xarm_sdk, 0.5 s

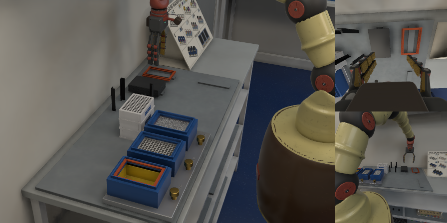R 593 -450 1014, 0 1 -100, -25 -97 -1, 99. Base. Camera 443 1133 1752, 5 -84 -53, -100 -8 3
arm.set_servo_cartesian([592.9, -449.7, 1014.4, -179.7, 0.2, -14.5])
arm.set_gripper_position(636)
base.move(0.0, 0.0, 0.0)

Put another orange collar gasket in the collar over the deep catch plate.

arm.set_servo_cartesian([594.7, -543.2, 938.4, -179.9, 0.1, -14.0])
base.move(0.0, 0.1, 0.0)
